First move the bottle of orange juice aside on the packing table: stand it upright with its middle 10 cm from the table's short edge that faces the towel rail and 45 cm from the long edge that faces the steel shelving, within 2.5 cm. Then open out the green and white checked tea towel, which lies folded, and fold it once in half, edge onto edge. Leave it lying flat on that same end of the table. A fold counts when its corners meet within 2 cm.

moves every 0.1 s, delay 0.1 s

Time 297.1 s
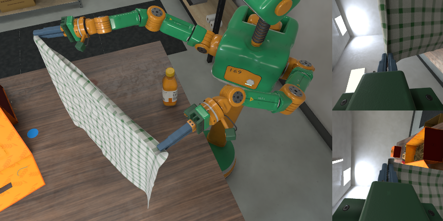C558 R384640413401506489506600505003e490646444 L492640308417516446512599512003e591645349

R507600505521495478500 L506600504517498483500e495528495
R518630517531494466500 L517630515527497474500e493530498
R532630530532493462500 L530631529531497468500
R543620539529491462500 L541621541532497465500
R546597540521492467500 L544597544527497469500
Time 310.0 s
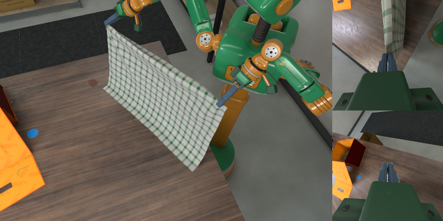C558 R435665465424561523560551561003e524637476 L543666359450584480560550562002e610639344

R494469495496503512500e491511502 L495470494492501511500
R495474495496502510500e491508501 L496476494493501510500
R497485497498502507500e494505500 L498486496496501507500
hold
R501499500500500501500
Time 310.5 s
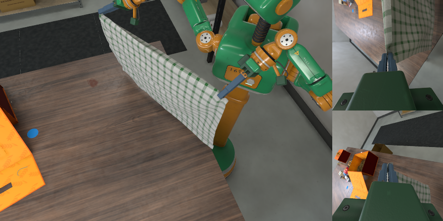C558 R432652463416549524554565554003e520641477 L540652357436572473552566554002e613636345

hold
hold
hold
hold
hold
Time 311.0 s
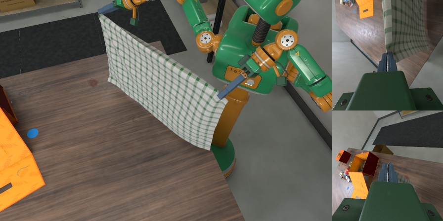C558 R432652463416549524553565554003e520641477 L540652357435572473552567554002e613636345

R502499500
hold
hold
hold
hold
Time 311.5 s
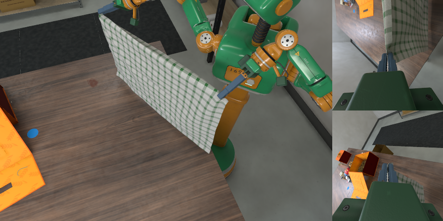C558 R432652463416549524553565554003e520641477 L540652357435572473552567554002e613636345

hold
hold
hold
hold
hold
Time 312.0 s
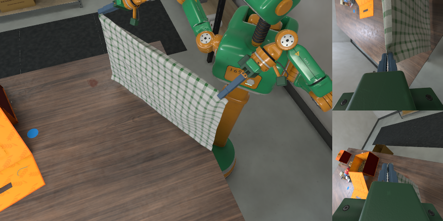C558 R432652463416549524553565554003e520641477 L540652357435572473552567554002e613636345

hold
hold
hold
hold
hold
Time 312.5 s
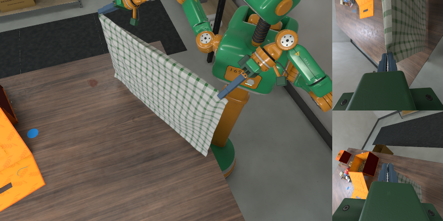C558 R432652463416549524553565554003e520641477 L540652357435572473552567554002e613636345

hold
hold
hold
hold
hold
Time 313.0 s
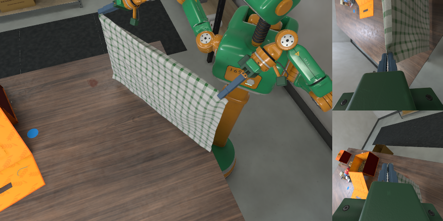C558 R432652463416549524553565554003e520641477 L540652357435572473552567554002e613636345

hold
hold
hold
hold
hold
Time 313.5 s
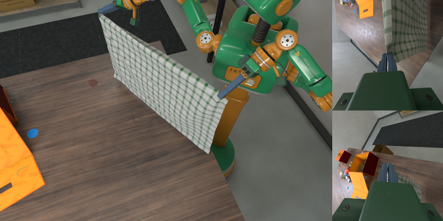C558 R432652463416549524553565554003e520641477 L540652357435572473552567554002e613636345

hold
hold
hold
hold
hold
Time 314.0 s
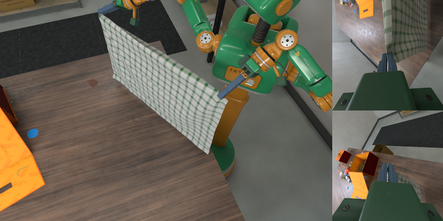C558 R432652463416549524553565554003e520641477 L540652357435572473552567554002e613636345

hold
hold
hold
hold
hold
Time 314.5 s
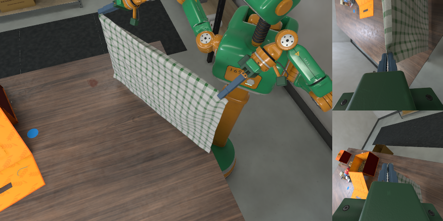C558 R432652463416549524553565554003e520641477 L540652357435572473552567554002e613636345

hold
hold
hold
hold
hold
R491511491497499501500e487511500 L492511490498499500500
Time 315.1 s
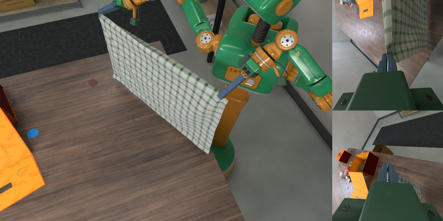C558 R432652463416549524553565554003e520641477 L540652357435572473552567554002e613636345

R481521480495497501500e477517497 L482522479497498501500
R474523472493496502500e475516493 L474524472495499503500
R472521469492496503500e477511490 L472522469493499505500
R473521469493496502500e478507488 L473522468493499505500
R475523471494496500500 L476524470494499505500
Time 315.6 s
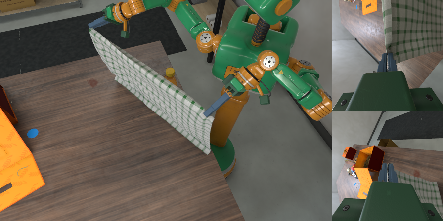C558 R420662451414549514549572549003e510647474 L528663345433567467548572549002e610643342

R477527473496495496500 L477528472495498503500
R477531474498493493500 L478533474
R476535475500493492500 L477536475498498500500
R476536475500493492500 L478537474498498499500
R479537476500494494500 L479538476499498499500
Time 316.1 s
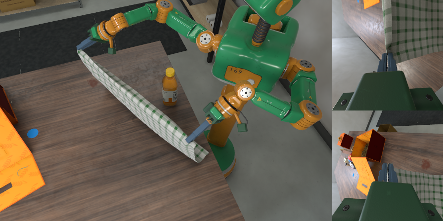C558 R406679437419559504552568551003e497653464 L514680330433563462545576547002e604654340

R482538478499496496500 L482539478500499498500
R484539481498497499500 L484540480501499497500
R485540483497498501500 L486541482502498496500
R487539485498499501500 L488540486502498496500
R491537489499498499500 L492538489503498495500
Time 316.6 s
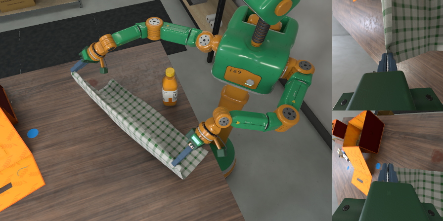C558 R395701425422563497552567553003e489664451 L503701319438569463549571550002e594664343

R500530498501498495500 L500531498505499493500
R509523508503498492500 L510524508506499492500
R519515517506497488500 L519517518508499490500
R526512524508496485500 L525513524509498489500
R529513527508496485500 L527513526510498487500
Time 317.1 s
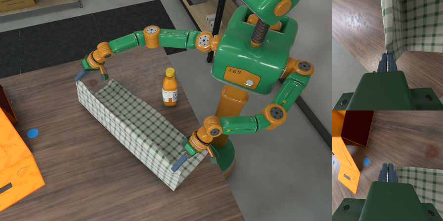C558 R397715427432573497558556559003e487669445 L505715321449580470557558558002e588669348

R529517527507497485500 L527517526511499486500
R527521526506498486500 L526520526511499485500e494499505
R527524526505498486500 L526522526511499484500e492499507
R528524526504498486500 L526523526511499484500
R528522525504498487500 L526522526510498485500
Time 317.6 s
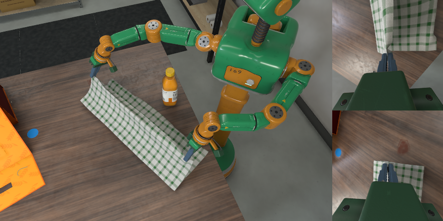C558 R410725441453588502566533567003e488666450 L519726334472595485567530568002e588669348

R520512517503499492500 L518513517507499490500
hold
L503500501501500499500
R504500500
L502499501
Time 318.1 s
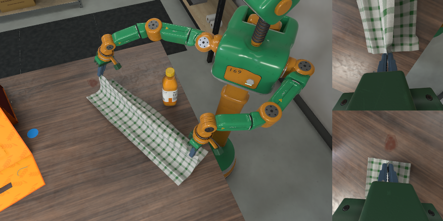C558 R415730446461592504568525569003e489666451 L524731340484598492569517571002e585671350

hold
hold
hold
hold
L502500500
R503500500 L502501500
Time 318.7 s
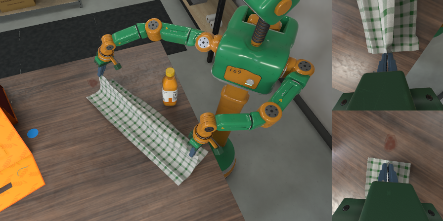C558 R415730446461592505568525569003e489666451 L524730340484598492569517571002e585671350

hold
R503500501
L503499501
hold
hold
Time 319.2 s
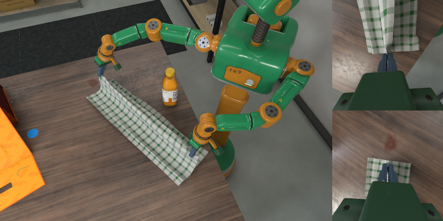C558 R415730446461592505568525569003e489666451 L524731340484598492569517571002e585671350

hold
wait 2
R503487501500501504500 L502487500496501506500
R504474502500502508500 L502475500492501513500
R507468503500502510500 L505470501490502516500
R507468503500503510500 L505469502491502516500
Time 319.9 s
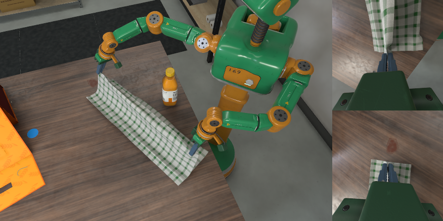C558 R415723446455589506567530568003e491660455 L524724340472595485566531568002e591670345

R505468502499503510500e512481513 L504467503492502515500
R503467502499503510500 L503466503492502514500
R503462503499503512500 L503461504493502511500
R504457505499504514500 L506457506496501508500
R506452506498506515500 L509451508498501505500
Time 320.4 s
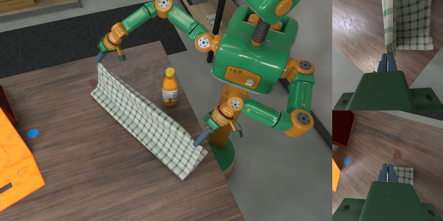C558 R417704447438578508563544564003e498646463 L526705342449582474558555560002e604665339

R508449507497506516500 L511448510
R508448507498506516500 L512448512500501502500
R507450508498506514500 L513450514500501503500
R508452509498505513500e519494510 L514453514500501503500e505472506
R509454509498505512500e516505515 L515455515500501502500
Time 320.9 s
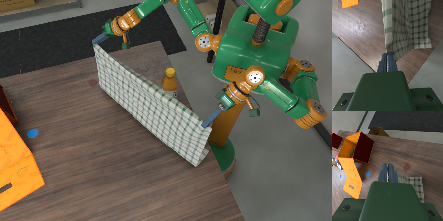C558 R420678451420559513555562556003e511634467 L531678348444579473556559558002e606652340

R509457510498505511500e511511515 L516457515499501503500
R509460510498505509500e507511512 L515461515499502504500
R509465510499504507500e504509508 L513466513499502504500
R509470509500504506500e503507506 L512471510499501503500
R509477509502503504500e502507505 L510479508499501503500
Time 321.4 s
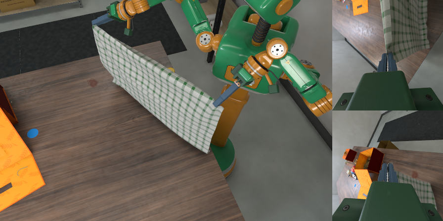C558 R425658456413547518549572549003e518638474 L538658355440575474554563556002e610640343

R510483511503502501500e501507504 L508485507
R511489512504501499500e501507504 L507490506500501501500
R511493512505501497500e500507504 L507493506
R512495513505501496500e499506503 L507495505
R513495513505501496500e500506503 L506496504
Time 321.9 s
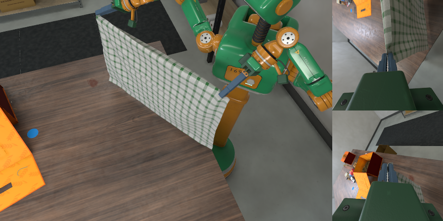C558 R430651461414547523551568552003e519641477 L542651358437574474553564555002e612636345

R512495513506502497500e499506502 L506496505
R511495512506502497500e497506501 L506496505501500500500e504495503
R508497507e498504501
R504498503501500499500
L502500500
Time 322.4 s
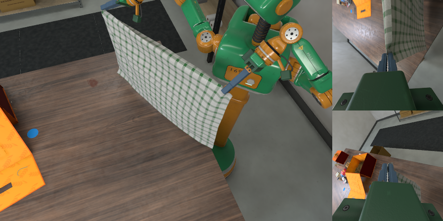C558 R435649466417549527555561556003e519644478 L543650360438574475553564555002e613634346

hold
hold
hold
hold
hold
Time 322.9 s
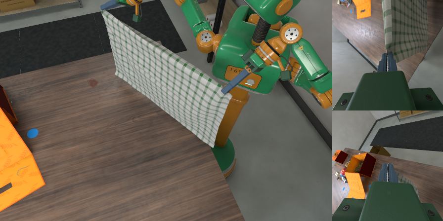C558 R435649466418550527555561557003e519644478 L543650360438574475553564555002e613634346

hold
hold
hold
hold
hold
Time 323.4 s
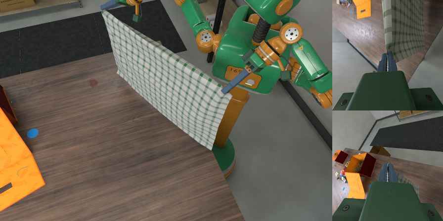C558 R435649466418550527555561557003e519644478 L543650360438574475553564555002e613634346

hold
hold
hold
hold
hold
